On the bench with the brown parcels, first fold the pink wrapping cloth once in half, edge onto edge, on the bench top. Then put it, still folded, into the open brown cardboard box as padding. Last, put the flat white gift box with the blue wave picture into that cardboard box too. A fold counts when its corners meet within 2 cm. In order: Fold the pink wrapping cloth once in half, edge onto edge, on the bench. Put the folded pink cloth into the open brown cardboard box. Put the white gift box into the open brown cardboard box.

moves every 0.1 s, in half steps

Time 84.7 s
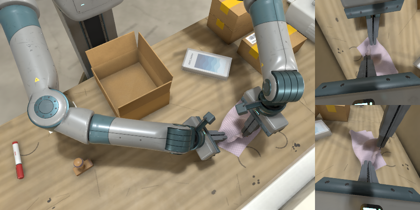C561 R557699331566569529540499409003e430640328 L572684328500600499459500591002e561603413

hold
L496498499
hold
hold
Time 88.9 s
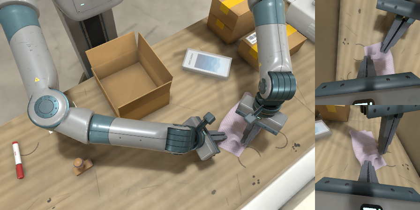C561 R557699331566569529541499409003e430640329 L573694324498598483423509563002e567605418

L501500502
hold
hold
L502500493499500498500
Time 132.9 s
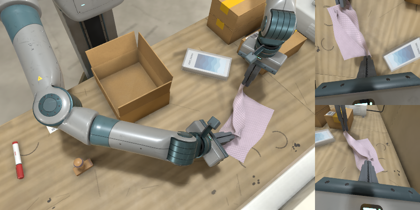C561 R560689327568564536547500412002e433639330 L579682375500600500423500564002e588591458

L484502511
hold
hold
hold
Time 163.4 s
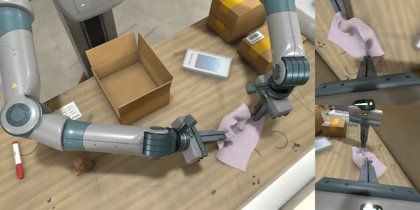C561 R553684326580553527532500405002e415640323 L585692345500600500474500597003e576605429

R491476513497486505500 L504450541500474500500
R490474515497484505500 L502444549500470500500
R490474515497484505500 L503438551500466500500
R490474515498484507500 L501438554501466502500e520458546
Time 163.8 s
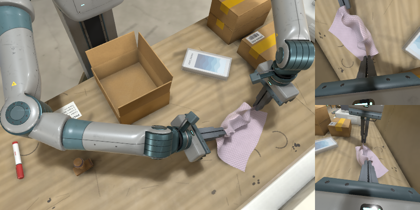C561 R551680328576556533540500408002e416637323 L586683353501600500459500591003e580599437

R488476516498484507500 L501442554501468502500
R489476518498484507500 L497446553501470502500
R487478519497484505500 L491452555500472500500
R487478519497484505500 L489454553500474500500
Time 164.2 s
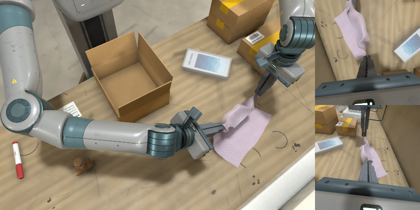C561 R550676330571559539548500412002e418634323 L586674362500600500442500582003e584591447

R487478519495484506500 L487458556500476500500
R487480520496486507500 L486460556501478502500
R487482520496486507500 L482464553502480501500
R489484518497486505500e518480503 L485468546502482501500
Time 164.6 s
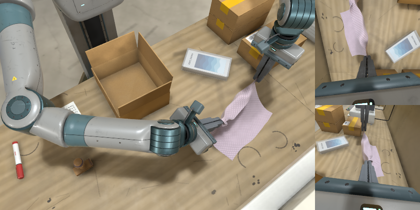C561 R548673333565563543556500417002e420631323 L584667371500600499431501573003e587587456

R491488511497490503500e513484502 L488478531502488499500
L494488516500494500500
hold
hold
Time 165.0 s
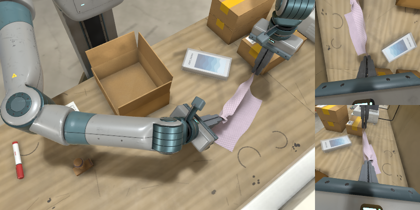C561 R547672335562564545559500419002e422629323 L583664375500600500428500569003e588585460

hold
hold
hold
L496498499
R496498499
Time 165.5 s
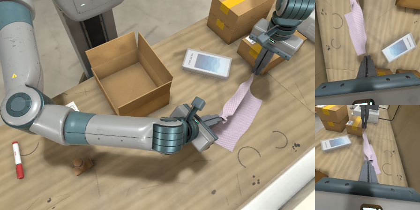C561 R547672335562564545559500419002e422629323 L583664375500600500428500569003e588585460

L496498499
hold
hold
R491512511502500499500 L487512512500496500500
R487526519 L477526521500494500500
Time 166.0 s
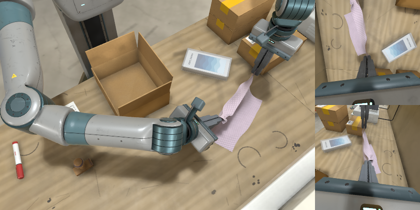C561 R547672335562564545559500419002e421629323 L582665375500600500427500569003e588585460

R482540524501500498500 L467540531500492500500
R481542527501500498500 L464544532500492500500
R480544525501500498500 L462546534500490500500e506510513
R480546525503500497500 L462546534500490500500e505510511
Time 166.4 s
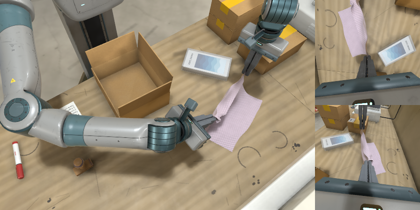C561 R544680339563563545559500419002e417634322 L577673380500600500424500565003e589588463

R480542525 L464542532500492500500e505510509
R484538524 L471536528500492500500e506518505
R490524515501498498500 L491530511
R497512505 L513522494
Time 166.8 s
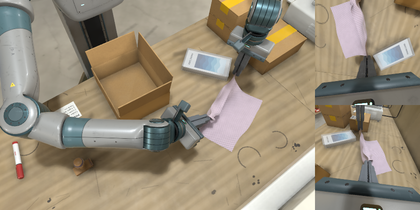C561 R541687343563562546559500419002e414639323 L572680385500600500421500561003e590589465

R503502497 L530518481
R505500496500500500500 L534518475
R505498496 L536520475
R506498498 L534524475
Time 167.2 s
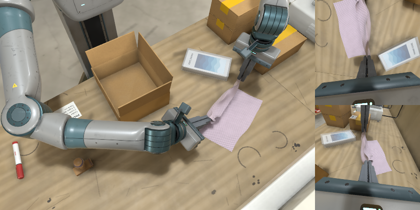C561 R542688342564561547559500419002e415640323 L578683381500600500421500561003e590592462

R505496496 L532526476
R506498498 L531528476
R505498496 L527528479
R506498498 L524528482
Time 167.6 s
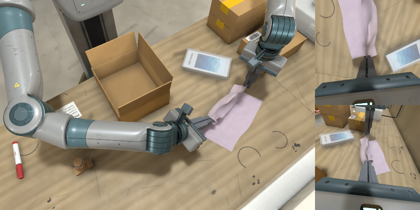C561 R544687341564561547559500419002e417640324 L584689377500600500421500561003e590596458

R505498496 L519526486
R505498496 L516524489
R505498496 L512522492
R505498496 L510524493
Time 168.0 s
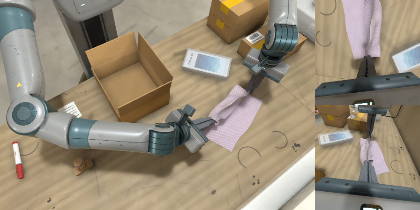C561 R545688340564561547559500419002e418641324 L587693374500600500421500561003e589600456

R506498498 L510524491
R506498498 L510522491
L507514494
L502506499
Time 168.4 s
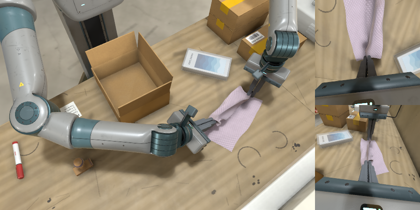C561 R546688340564561547559500419002e420641325 L589698373500600500421500561003e589602454

hold
hold
hold
L499498498500500500509
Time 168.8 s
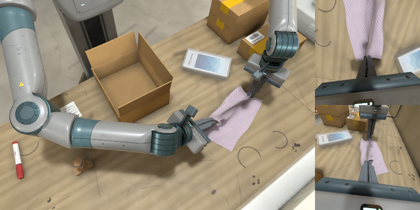C561 R546688340564561547559500419002e420641325 L589698373500600500421500561003e589602454

L503500495500500500521
L504498493
L507496494e493496483
L507488494e494494485
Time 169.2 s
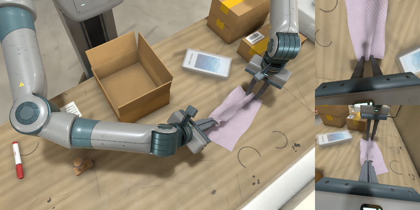C561 R546688340564561547559500419002e420641325 L590698372500600500421500561024e588603453

L507478496
L503464497
L501452498
L499446498
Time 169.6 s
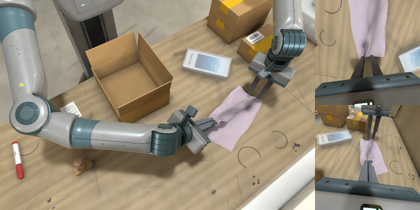C561 R546688340564561547559500419002e420641325 L591693371500600500421500561024e588600453

L500446500
L500462500
hold
R498498501 L498494501
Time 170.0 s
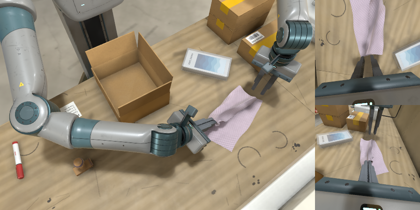C561 R546688340564561547559500419002e420641325 L592686371500600500421500561024e588597454

hold
hold
L500502506495500504500
L503508510488500508497
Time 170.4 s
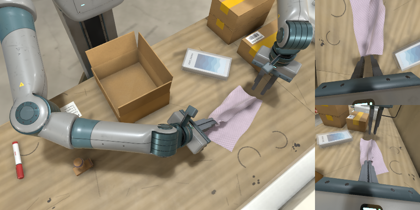C561 R546688340564561547559500419002e420641325 L592686371500600499421500561024e588597454

L509516516479498515500
L512520519473498521500
L513524523469498524500
L516524525466500525500
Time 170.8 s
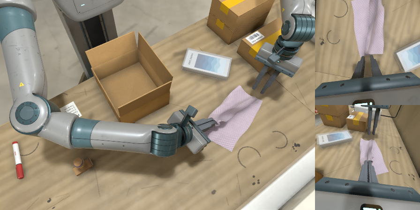C561 R546688340564561547559500419002e420641325 L594690374489598486420500560021e592602466

L513522523468500524500
L513518521469498524500
L509514516475498520497
L508510512481498514500
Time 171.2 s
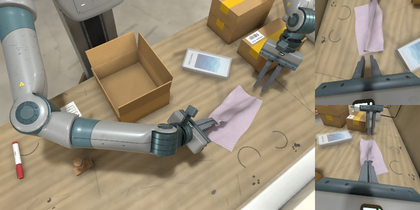C561 R546688340564561547559500419002e420641325 L596694377476592468420500560018e595611480

hold
L501500504494500502500
L498498501498500501500
L496498501
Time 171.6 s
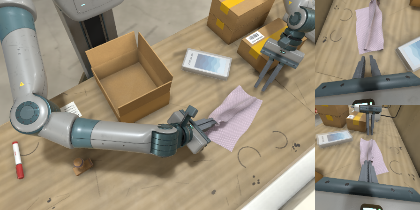C561 R546688340564561547559500419002e420641325 L597695378473589463420500560018e596613484

L496498501
hold
hold
R494498502503502495500 L499488496505504494503
R495498504505504490500 L499480490509508489508
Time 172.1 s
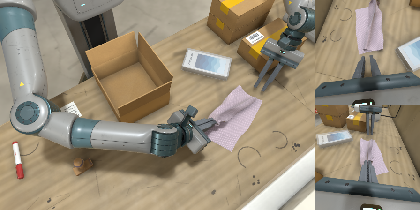C561 R546688340564561547559500419002e419641325 L597695378473589464420500560021e596613483

R491498505510508485500e470534503 L501466481516514483500
R491498505513510480500e464542505 L501458475520518477505
R490498503513510481500 L494456466523520472500e482448405
R492498502512506484500 L483460457523524472500
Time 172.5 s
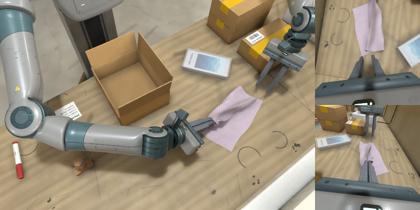C561 R545688340572551547554500416002e413647325 L598689374481595476426503568031e594607473

L463468440520526477500
R496498501503502495500 L445476427514530483504
L430484419511530486500
L425490416509530487500
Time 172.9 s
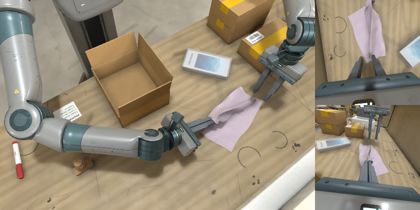C561 R545688340575547547553500415002e411650326 L590685362490599488439503579035e589601454

L422492415507530489500
L422492415507530489505e439494387
L422492415507530489500
L423492416507530489500
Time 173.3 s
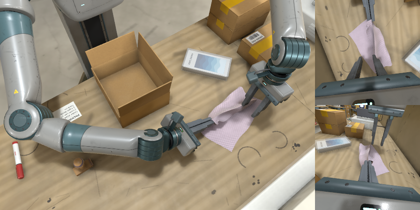C561 R545688340575547547553500415002e411650326 L577684347494600494455502589040e579599435

L425498418507530489500
L432506420507528489500
L447516428506524492500
L462528436503520495500
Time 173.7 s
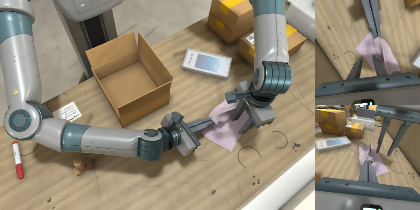C561 R545688340575547547553500415002e411650326 L565684333499600500471500596040e566601417

L478540446499516498500
L486548452498514499500
L492548459498512499500
L494542466498510499500
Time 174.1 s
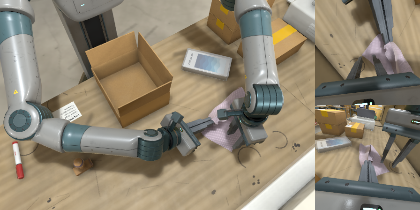C561 R545688340575547547553500415002e411650325 L562692324500600500479500598040e556609408

L496526478
hold
hold
L499496504500500500500
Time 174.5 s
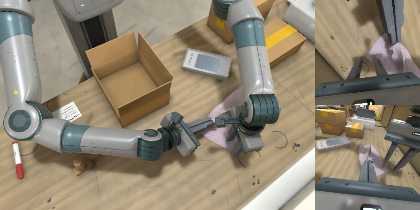C561 R545688340575547547553500415002e411650326 L562696320500600500482500598040e552613405

hold
hold
hold
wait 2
R501498504 L501498504
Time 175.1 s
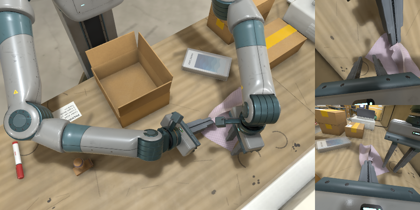C561 R545688340575547547553500415002e411650326 L562696320500600500482500598040e552613404

R502498506 L502498506
hold
hold
hold
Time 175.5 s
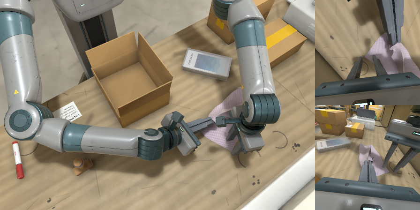C561 R545688341575547547553500415002e411650326 L562696321500600500482500598040e552613405

hold
L499512502502500499500
L499526502504500501500
L497534505
L497528505
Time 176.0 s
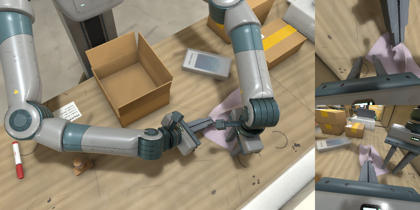C561 R545688341575547547553500415002e411650326 L562700321499600502482498598040e549616403

L500514508
L499504511500500500496
L498500513
L497500511500500500494
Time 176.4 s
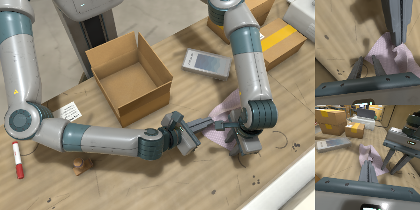C561 R545688341575547547553500415002e411650326 L562701321499600502482498598036e550617403

L497500511
L497502511500500500492
L497502511
L497502511500500500503
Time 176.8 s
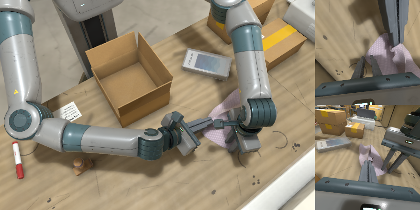C561 R545688341575547547553500415002e411650326 L562701323500600503482497598022e552616404

hold
hold
hold
L499500504500500500492
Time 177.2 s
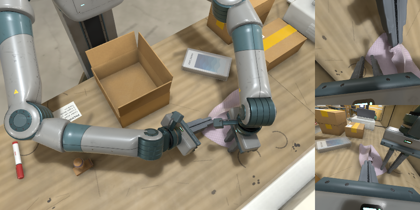C561 R545688341575547547553500415002e411650326 L562701323500600503482497598025e552616405

hold
hold
L499502502500500500503
hold
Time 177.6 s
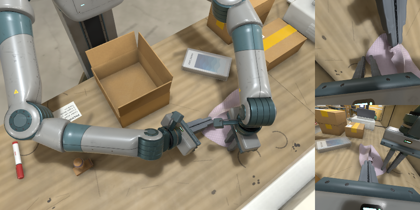C561 R545688341575547547553500415002e411650326 L562701323500600503482497598020e552616405

hold
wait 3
L499498504
L499496504
L500494506
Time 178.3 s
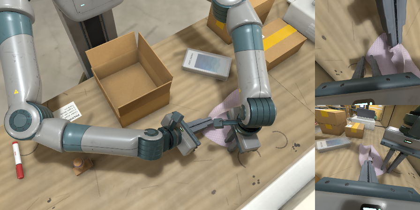C561 R545688341575547547553500415002e411650326 L562701323500600503482497598020e552616405

L498490507
L498490507
L498490507
hold
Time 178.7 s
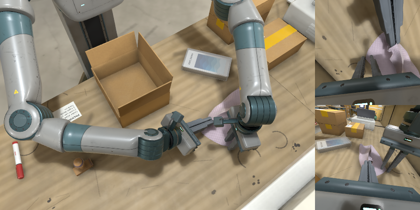C561 R545688341575547547553500415002e411650326 L562700324500600503482497598020e553615406

hold
hold
L497494505
L496490507
L497486511
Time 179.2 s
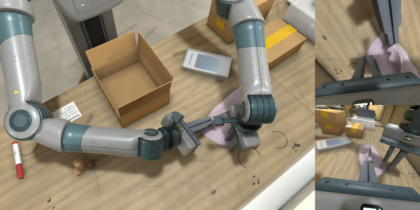C561 R545688341575547547553500415002e411650326 L561699324500600503482497598020e554614406

L498486513
L498486515
L497488518
L497490518
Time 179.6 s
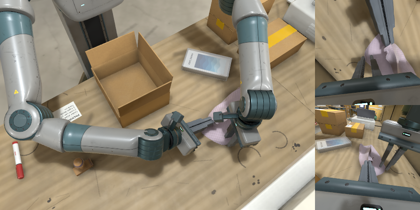C561 R545688341575547547553500415002e411650326 L561697327500600503482497598020e557612408

L496492516
L498496513
hold
hold
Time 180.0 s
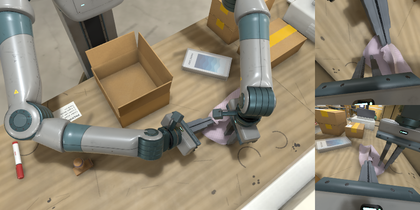C561 R545688341575547547553500415002e411650326 L561697328500600503482497598020e559611410

L499498502
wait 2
L498500507
L497502511
L497504518
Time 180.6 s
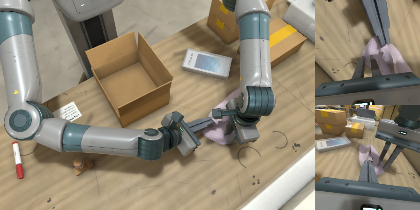C561 R545688341575547547553500415002e411650326 L561697329500600503482497598020e560611411

L496504522
L497506524
L497508524
L496510520
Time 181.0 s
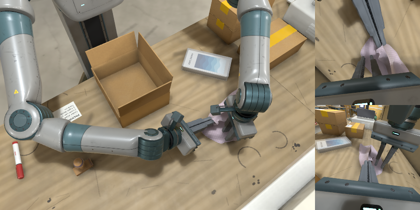C561 R545688341575547547553500415002e411650326 L560699333500600503482497598020e563610414

L497510518
L495508512
hold
hold
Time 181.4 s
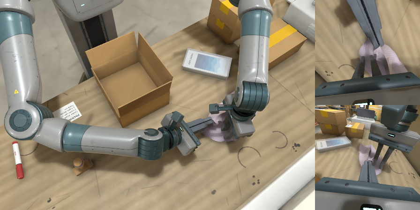C561 R545688341575547547553500415002e411650326 L560700334500600503482497598020e564610415

L499498502
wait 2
L499494504e494498495
L499492504e494496495
L499488502
L498488501
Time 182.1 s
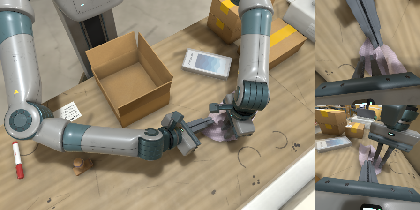C561 R545688341575547547553500415002e411650326 L560700334499600503482497598020e564609415

L500488500
hold
hold
hold
L498504507
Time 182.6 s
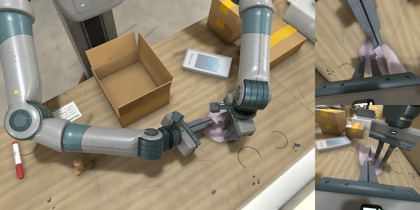C561 R545688341575547547553500415002e411650326 L560698334499600503482497598020e564609415

L497508509
L498510513
L498506513500500500490
L496502516500500500490
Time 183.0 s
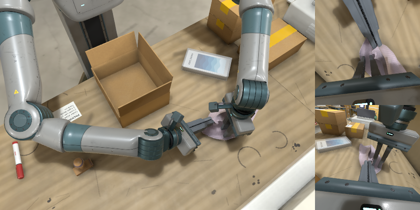C561 R545688341575547547553500415002e411650326 L560700336500600503482497598010e565609416

L497500518
L497498518498500501497
L496498520
L496498520500500500505
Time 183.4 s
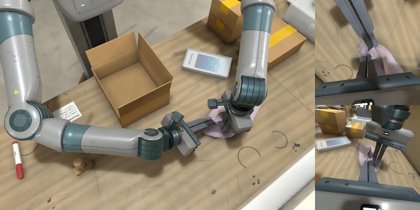C561 R545688341575547547553500415002e411650326 L559700338499600502482498598004e568608419

L496498522
L496498516
L497498509500500500497
hold
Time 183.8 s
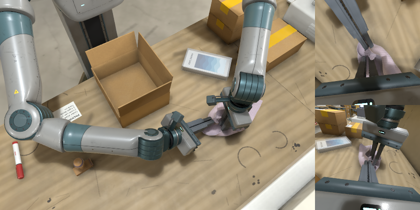C561 R545688341575547547553500415002e411650326 L559700341500600503482497598002e569607420

L499498502500500500507
L499498502
hold
L499498502500500500497
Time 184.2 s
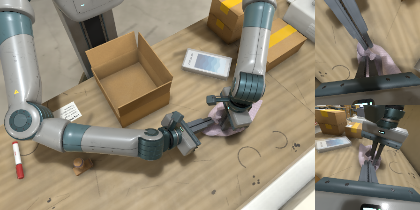C561 R545688341575547547553500415002e411650326 L559700341500600503482497598009e569607420

hold
L499498502500500500508
hold
L499498502500500500497
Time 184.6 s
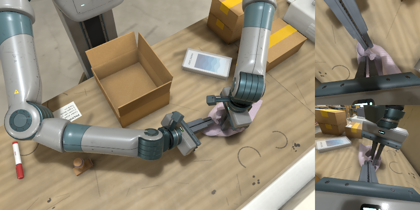C561 R545688341575547547553500415002e411650326 L559700341500600503482497598009e569607420

hold
L499498502500500500505
hold
hold
